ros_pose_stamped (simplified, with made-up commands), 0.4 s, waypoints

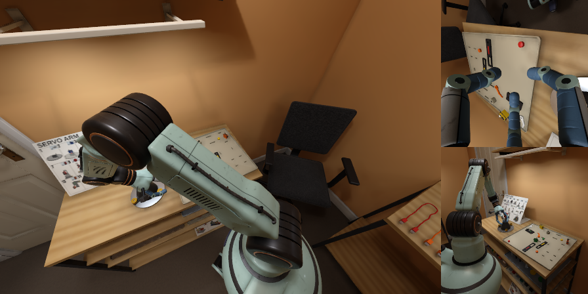R 415 77 951, -28 -57 -77, 68 45 -58, 46, tips 0 -31 146, 26 15 146, -27 15 147. Base. Head -48 48. Camera 23 152 1553, 45 -50 -74, -74 -67 0
pose: {position: {x: 0.4152, y: 0.0768, z: 0.9506}, orientation: {x: -0.398, y: -0.853, z: 0.339, w: 0.005}}
gripper: {position: 0.0456}
thumb: {thumb_x: 0.0000, thumb_y: -0.0312, thumb_z: 0.1464}
index: {index_x: 0.0263, index_y: 0.0152, index_z: 0.1463}
middle: {middle_x: -0.0267, middle_y: 0.0153, middle_z: 0.1468}
base: {forward: 0.0000, left: 0.0000, turn_left: 0.000}
head: {pan: -0.839, tilt: 0.839}

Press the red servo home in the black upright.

pose: {position: {x: 0.4363, y: 0.1128, z: 0.9627}, orientation: {x: -0.598, y: -0.768, z: 0.229, w: 0.021}}
gripper: {position: 0.0447}
thumb: {thumb_x: 0.0000, thumb_y: -0.0306, thumb_z: 0.1463}
index: {index_x: 0.0264, index_y: 0.0152, index_z: 0.1462}
middle: {middle_x: -0.0269, middle_y: 0.0153, middle_z: 0.1468}
base: {forward: 0.0001, left: 0.0001, turn_left: 0.000}
